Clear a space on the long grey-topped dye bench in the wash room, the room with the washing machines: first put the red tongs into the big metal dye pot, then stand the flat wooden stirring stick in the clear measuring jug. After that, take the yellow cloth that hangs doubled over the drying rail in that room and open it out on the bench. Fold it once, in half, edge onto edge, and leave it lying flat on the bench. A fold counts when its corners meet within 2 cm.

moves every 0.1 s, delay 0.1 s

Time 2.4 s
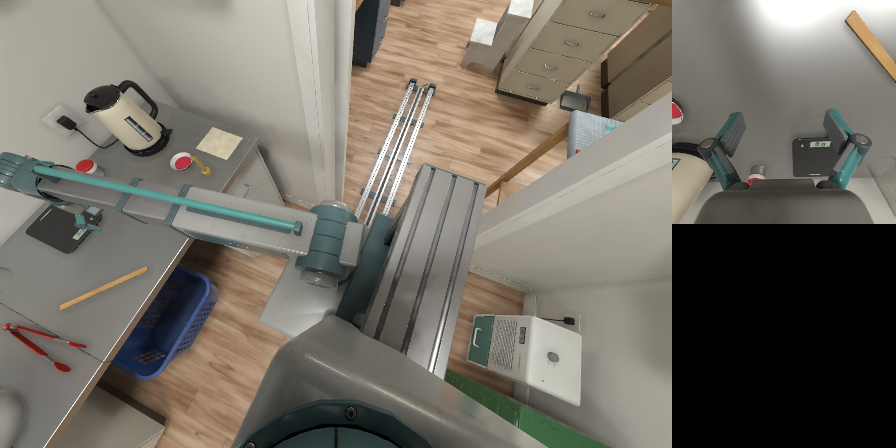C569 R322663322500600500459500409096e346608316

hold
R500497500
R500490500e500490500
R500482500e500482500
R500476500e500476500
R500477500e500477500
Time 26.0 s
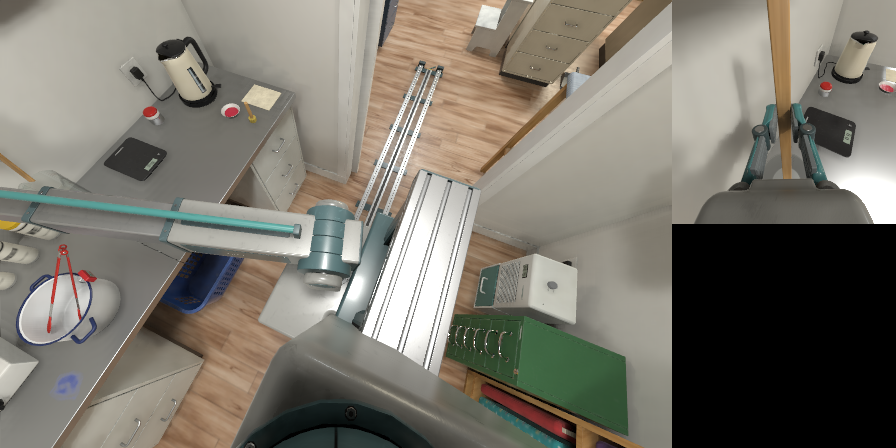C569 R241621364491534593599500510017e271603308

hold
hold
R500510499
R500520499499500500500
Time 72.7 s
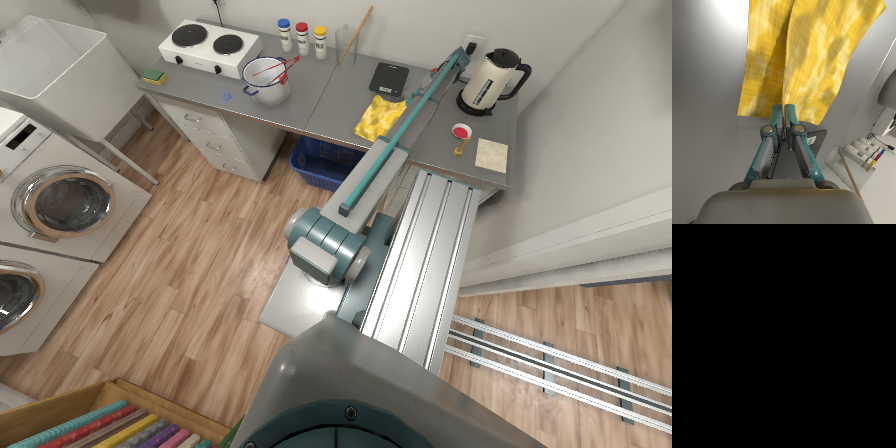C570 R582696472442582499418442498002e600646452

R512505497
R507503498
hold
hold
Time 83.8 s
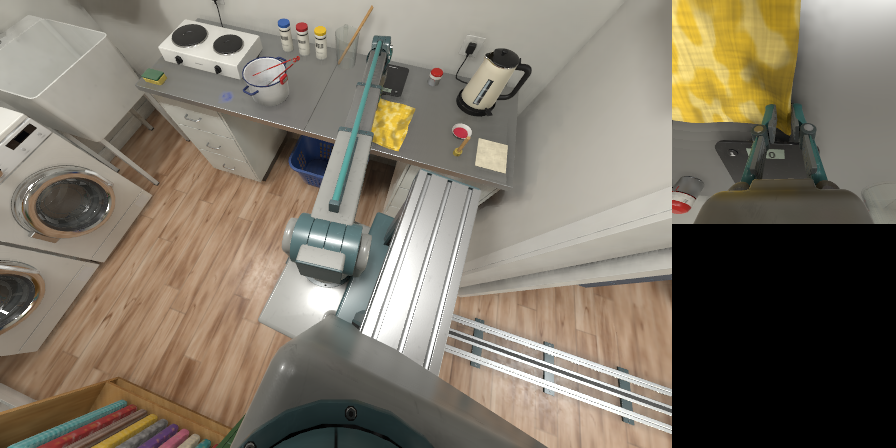C570 R544704492507600498406507532018e535645469

R496500502
R496500502
R497500501
hold
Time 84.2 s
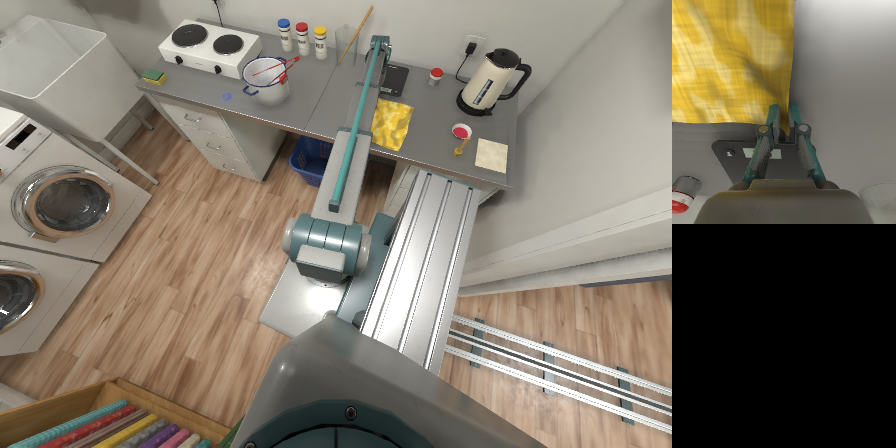C570 R543704492507600498406507532010e534645469

hold
hold
R497499501500500500512
R495499502500500500524
R493499502
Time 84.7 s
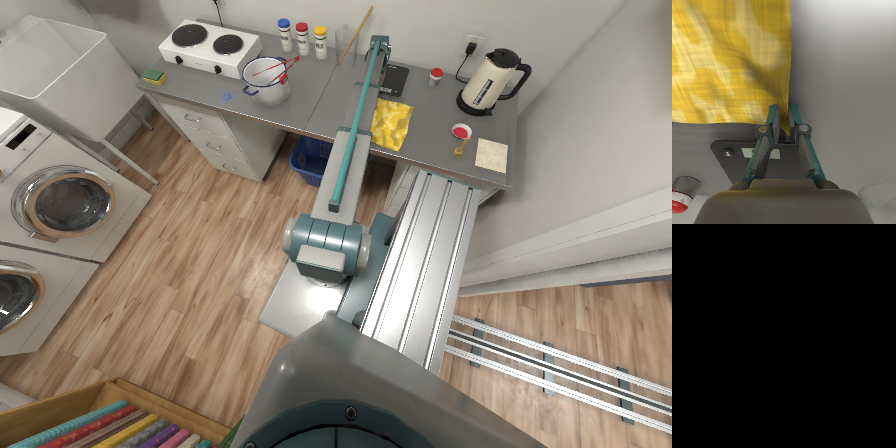C570 R542704492507600498406507532014e533645469

R492497503
R494488502
R496478501
R497466500
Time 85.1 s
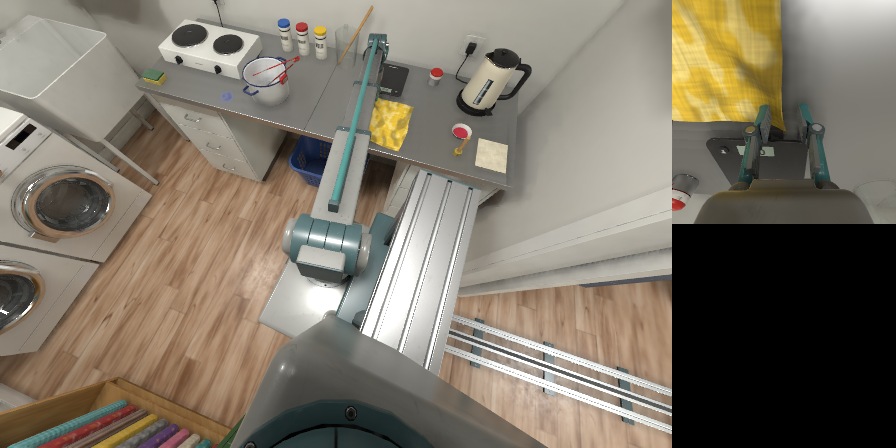C570 R540702493507600498406507532034e531644470

R495458499500499500509
R485453498500498501500
R474449496500497501520
R462449494500495502500
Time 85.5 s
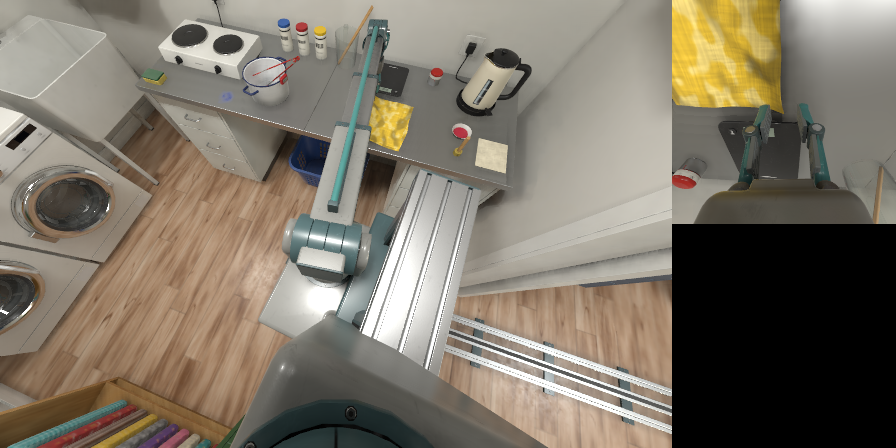C570 R537690493506600499405506531036e530633470

R453449493500494503525
R448450492500493503500
R446450492500493503513
R447452492500493503500
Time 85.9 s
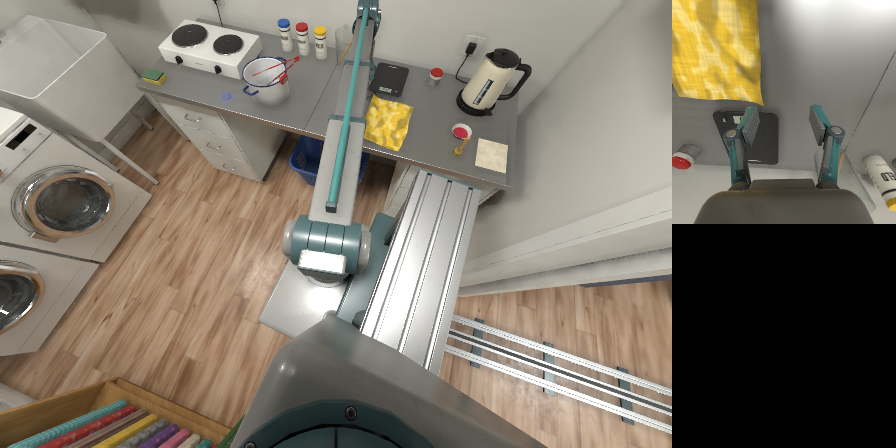C570 R523674491504600499403504525067e519619467

R450455492501494503510
R458462493500495503500
R467471495500496502500
R480482497
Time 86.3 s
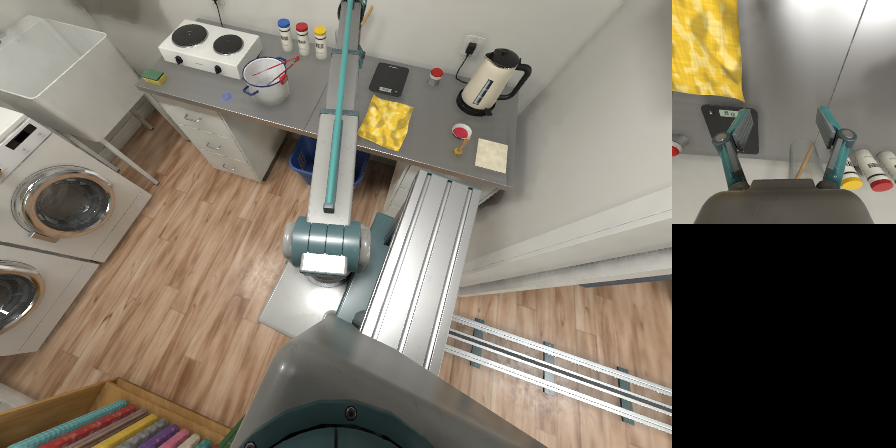C569 R508660489501600500402501519081e507607464

hold
R496497499
hold
hold
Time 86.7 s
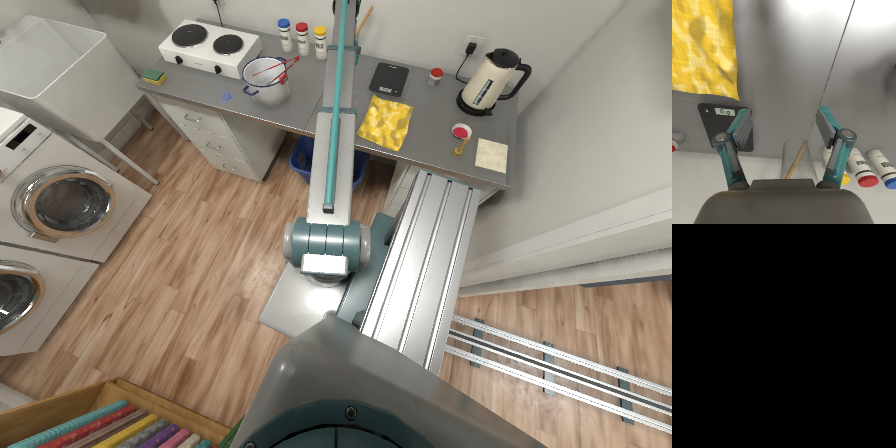C570 R505657488501600500402501518081e503603464

hold
hold
hold
hold
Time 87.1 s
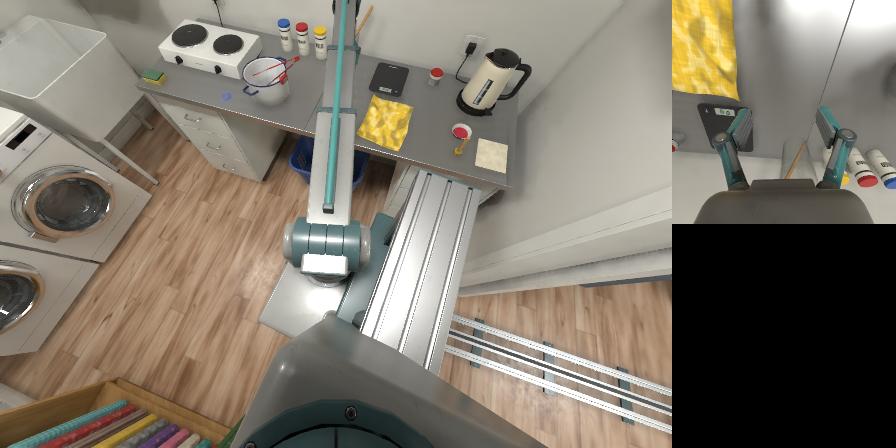C570 R505657488500600500402500518081e503603464

hold
hold
hold
hold
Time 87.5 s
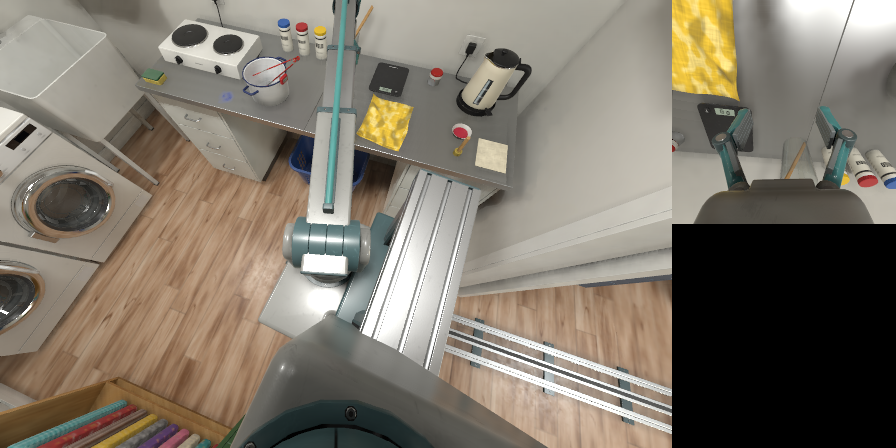C570 R505657488500600500402500518081e503603464

done
